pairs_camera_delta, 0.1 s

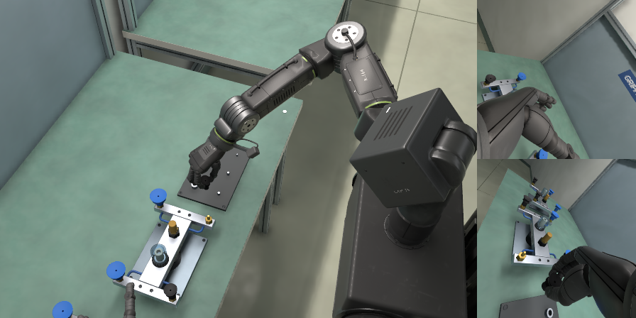R -81 55 1219, -4 62 79, -87 38 -33, 14, tips 12 25 104, 20 51 105, 5 52 105, -8 35 48, -18 35 43. L -221 244 828, -43 -68 59, 82 -57 -7, 81, tips 13 10 103, 18 -89 104, 3 -89 105, -11 -90 102, -24 -88 86. Base. Camera 1942, 1 -61 -79

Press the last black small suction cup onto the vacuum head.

R: position x=+4 y=+32 z=-40 rotation rx=-0.4 ry=-8.0 rz=-9.6 grip=-13 thumb thumb_x=+1 thumb_y=+11 thumb_z=-3 index index_x=-1 index_y=-6 index_z=-2 middle middle_x=+0 middle_y=-5 middle_z=-2 ring ring_x=+0 ring_y=-1 ring_z=+1 little little_x=+0 little_y=-1 little_z=+0 | L: position x=+0 y=+0 z=+0 rotation rx=+0.0 ry=-0.1 rz=+0.0 | base forward=+0 left=+0 turn_left=+0.0
